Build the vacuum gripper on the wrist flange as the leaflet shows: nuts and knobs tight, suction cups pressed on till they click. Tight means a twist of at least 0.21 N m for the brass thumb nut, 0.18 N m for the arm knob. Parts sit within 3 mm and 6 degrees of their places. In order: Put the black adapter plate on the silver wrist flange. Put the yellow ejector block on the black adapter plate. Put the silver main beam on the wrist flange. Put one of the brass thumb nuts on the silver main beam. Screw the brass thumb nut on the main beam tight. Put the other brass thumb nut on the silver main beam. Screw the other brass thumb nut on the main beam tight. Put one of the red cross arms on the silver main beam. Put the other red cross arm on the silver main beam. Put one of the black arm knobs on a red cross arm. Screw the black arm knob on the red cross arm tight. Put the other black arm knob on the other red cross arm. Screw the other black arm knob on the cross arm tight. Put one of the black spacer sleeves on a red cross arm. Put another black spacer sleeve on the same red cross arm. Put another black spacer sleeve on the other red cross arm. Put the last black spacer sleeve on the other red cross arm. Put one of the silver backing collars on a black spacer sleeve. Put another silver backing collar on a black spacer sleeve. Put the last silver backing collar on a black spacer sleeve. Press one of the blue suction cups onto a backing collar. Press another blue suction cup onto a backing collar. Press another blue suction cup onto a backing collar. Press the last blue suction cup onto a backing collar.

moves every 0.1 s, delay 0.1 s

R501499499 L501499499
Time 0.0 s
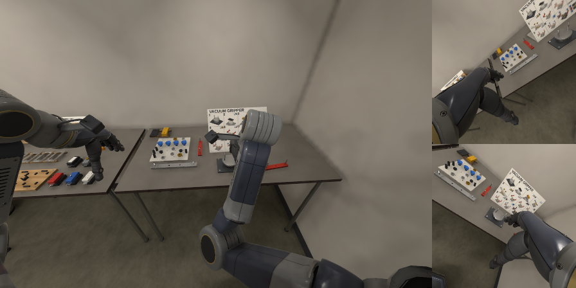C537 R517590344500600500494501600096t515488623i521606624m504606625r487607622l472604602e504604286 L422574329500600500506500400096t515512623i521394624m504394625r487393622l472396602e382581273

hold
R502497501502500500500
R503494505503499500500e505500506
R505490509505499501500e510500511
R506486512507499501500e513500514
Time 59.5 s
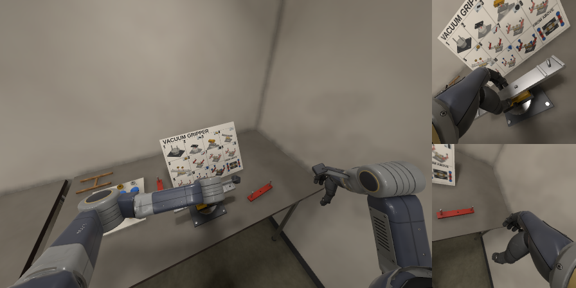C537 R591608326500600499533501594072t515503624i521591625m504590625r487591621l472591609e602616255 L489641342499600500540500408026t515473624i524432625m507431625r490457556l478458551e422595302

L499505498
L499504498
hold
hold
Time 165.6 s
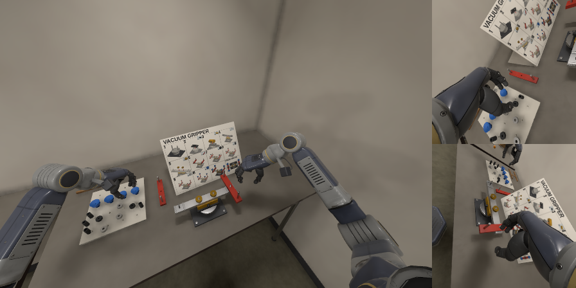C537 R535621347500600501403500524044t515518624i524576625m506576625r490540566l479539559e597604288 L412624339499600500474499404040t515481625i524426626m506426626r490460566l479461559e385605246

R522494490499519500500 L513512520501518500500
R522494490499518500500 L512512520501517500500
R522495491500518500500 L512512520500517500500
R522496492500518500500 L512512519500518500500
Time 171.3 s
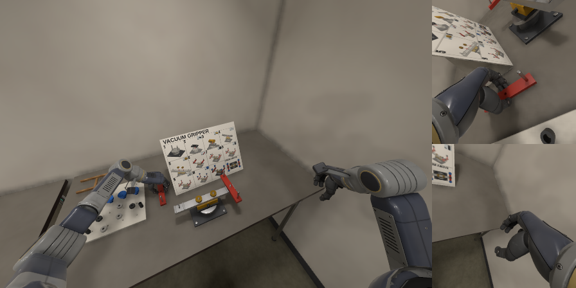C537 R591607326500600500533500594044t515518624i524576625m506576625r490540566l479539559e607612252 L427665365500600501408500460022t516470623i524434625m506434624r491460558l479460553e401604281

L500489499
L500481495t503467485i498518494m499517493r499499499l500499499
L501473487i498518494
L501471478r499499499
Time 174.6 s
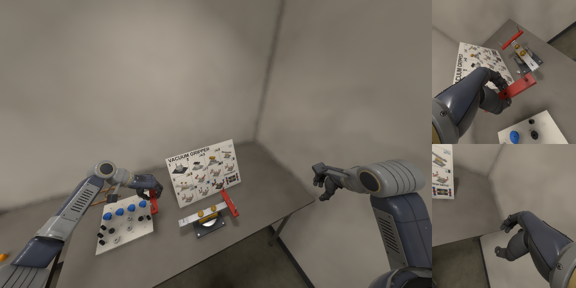C537 R591608326500600500533500594044t515518624i524576625m506576625r490540566l479539559e607612252 L428647345500600500408500461022t516470623i523434625m507433625r490457556l478458551e391607263

hold
hold
L507500496
L515502492
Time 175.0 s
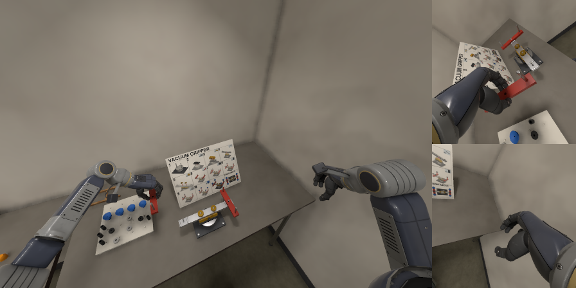C537 R591608326500600500533500594044t515518624i524576625m506576625r490540566l479539559e607612252 L428646345500600500408500460022t516470623i523434625m507433625r490457556l478458551e391607263

L526504488t503469487
L534506484
L540507481e508513492
L543509479e509513492
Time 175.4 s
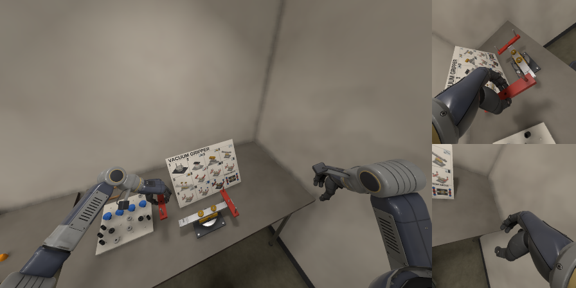C537 R591608326500600500533500594044t515518624i524576625m506576625r490540566l479539559e607612252 L440649339500600500408500460022t516471624i523434625m507434625r490457556l478458551e393611260

L542513479e512514493
L538517482e513514494
L529519486
L520519490
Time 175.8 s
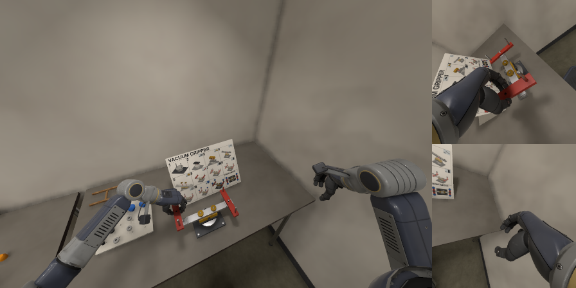C537 R591607326500600500533500594044t515518624i524576625m506576625r490540566l479539559e607612252 L457656332500600500408500461022t516471624i523434625m507434625r490457556l478458551e398617257

L510517495i498517495
L503513498
L500507499
Lt503470487m499516493
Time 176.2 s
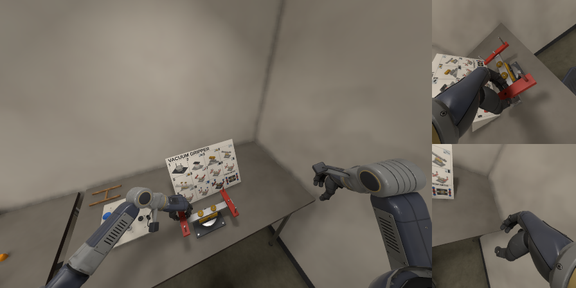C537 R591607326500600500533500594044t515518624i524576625m506576625r490540566l479539559e607612252 L462663330500600500408500460022t516471624i523434625m507434625r490457556l478458551e402621254

Lt503471488i498516494
Lm499515494
Lt503472489
Lt503471488m499516493
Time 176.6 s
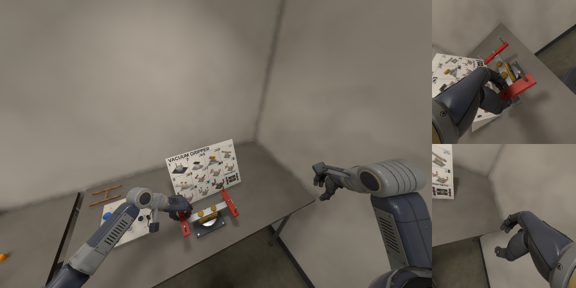C537 R591607326500600500533500594044t515518624i524576625m506576625r490540566l479539559e607612252 L462663330500600500408500460022t516471624i523434625m506434625r490457556l478458551e402621254

Lt503469487
L499498499
hold
L499499499
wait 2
L499502498500500501500
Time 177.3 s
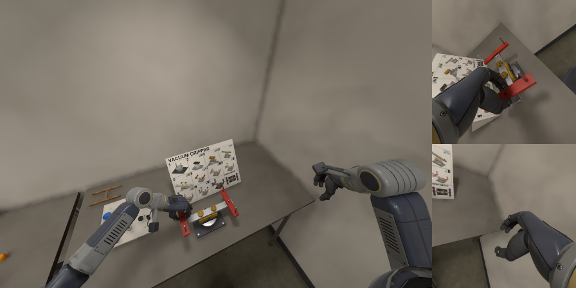C537 R591607326500600500533500594044t515518624i524576625m506576625r490540566l479539559e607612252 L461663330500600500408500460022t516471624i523434625m506434625r490457556l478458551e402621254

L499505498
L499505499
L500504499
L500503499
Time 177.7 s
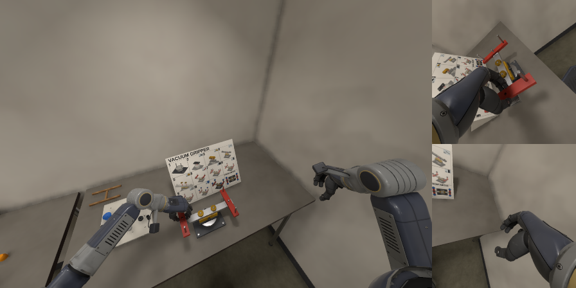C537 R591607326500600500533500594044t515518624i524576625m506576625r490540566l479539559e607612252 L461665330499600500408499460022t516471624i523434625m506434625r490457556l478458551e402621254

L500503499
hold
hold
hold
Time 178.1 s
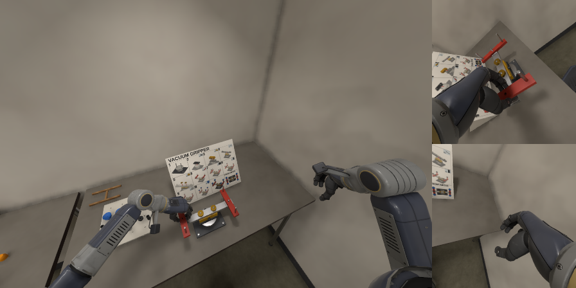C537 R591607326500600500533500594044t515518624i524576625m506576625r490540566l479539559e607612252 L461667330499600500408499461022t516471624i523434625m506434625r490457556l478458551e403622254

L500502499
L500506499500501500500
L500507498
L499506498
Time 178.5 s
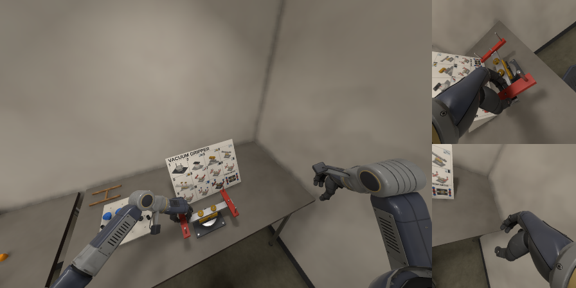C537 R591607326500600500533500594044t515518624i524576625m506576625r490540566l479539559e607612252 L461668330499600500408499461022t516471624i523434625m506434625r490457556l478458551e403622254

L499504499
hold
hold
hold
L499501498500499500500
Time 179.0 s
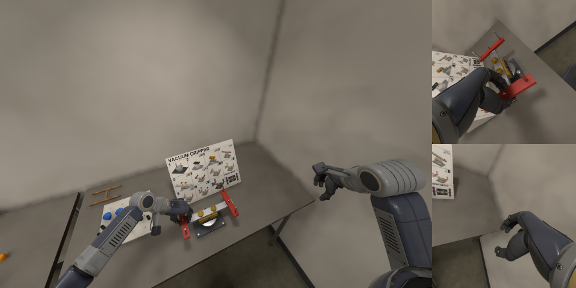C537 R591607326500600500533500594044t515518624i524576625m506576625r490540566l479539559e607612252 L461670330499600500408499461022t516471624i523434625m506434625r490457556l478458551e404623253

L499503498
L499503498500499500500i499517494m499517492
hold
hold
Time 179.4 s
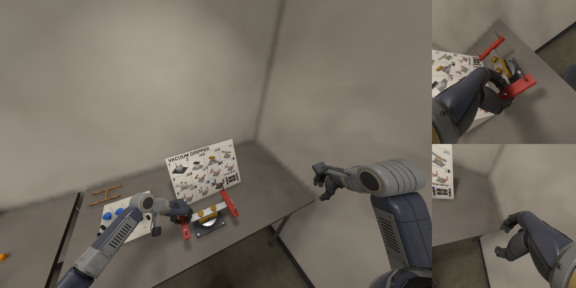C537 R591607326500600500533500594044t515518624i524576625m506576625r490540566l478539559e607612252 L461671330499600500408499460022t516471624i524434625m506434625r490457556l478458551e404623253

Lt501483495i499509498m499509497
Lt500499500i499500500m500501500
Lt500501500i499498500m500499500l501500500
Lt500502500i499497500m500497500
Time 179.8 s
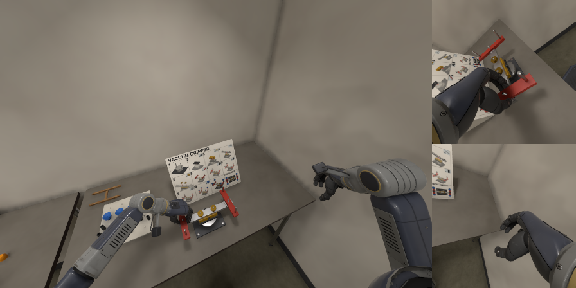C537 R591607326500600500533500594044t515518624i524576625m506576625r490540566l478539559e607612252 L461671330499600500408499460024t515472624i524433625m506433625r490457556l477459551e404623252

Lt500503500i500496500m500497500
Lt500509500i500492500m500492500r500501502l501501502
Lt500509500i500491500r500503506l501501504
Lm500493500r500502507l501502506
